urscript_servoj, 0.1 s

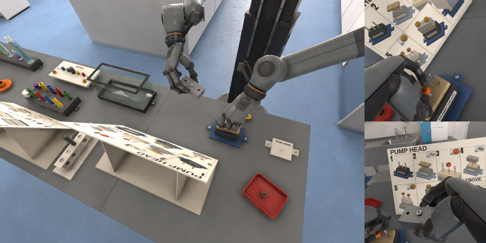R joints -14 25 -35 108 17 -29 52, 452 -61 977, 6 67 -74, 100 -9 0, 32, tips 17 20 124, 26 69 125, 6 69 125, -14 42 56. L joints 24 42 -85 88 -15 -41 93, 440 103 858, 0 0 -100, -97 23 0, 4, tips 17 -33 108, 25 -62 109, 6 -44 67, -13 -41 60. Torso joints 911. Base. Camera 783 196 1420, -39 -37 -85, -58 81 -8
servoj([-0.2370, 0.4297, -0.6031, 1.8813, 0.2896, -0.5001, 0.9004]) # right
rq_move(170) # right
set_thumb([0.017, 0.020, 0.124]) # right
set_index([0.026, 0.069, 0.125]) # right
set_middle([0.006, 0.069, 0.125]) # right
set_ring([-0.014, 0.042, 0.056]) # right
servoj([0.4234, 0.7395, -1.4830, 1.5422, -0.2624, -0.7224, 1.6147]) # left
rq_move(245) # left
set_thumb([0.017, -0.033, 0.108]) # left
set_index([0.025, -0.062, 0.109]) # left
set_middle([0.006, -0.044, 0.067]) # left
set_ring([-0.013, -0.041, 0.060]) # left
set_torso([0.911])
set_base([0.000, 0.000, 0.0000])

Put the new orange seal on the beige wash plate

servoj([-0.2393, 0.4322, -0.6025, 1.8875, 0.2901, -0.5018, 0.9018]) # right
rq_move(209) # right
set_thumb([0.021, 0.048, 0.116]) # right
set_index([0.025, 0.055, 0.121]) # right
set_middle([0.006, 0.056, 0.120]) # right
servoj([0.4191, 0.7391, -1.4818, 1.5383, -0.2695, -0.7190, 1.6179]) # left
rq_move(255) # left
set_thumb([0.017, -0.035, 0.107]) # left
set_index([0.025, -0.059, 0.108]) # left
set_ring([-0.014, -0.042, 0.059]) # left
set_base([0.000, 0.000, 0.0002])
